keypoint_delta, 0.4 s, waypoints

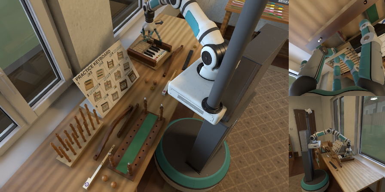R 40 913 1334, 1 100 0, -60 1 -80, 6, tips 0 -11 146, 89 -29 145, 6 9 146, -6 9 146, -100 -33 140. Base. Camera 1017, 0 77 63, 100 0 0

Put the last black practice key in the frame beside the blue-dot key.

R497502499506501505499501495t501525481i500500500m490477483r509478484l500500500
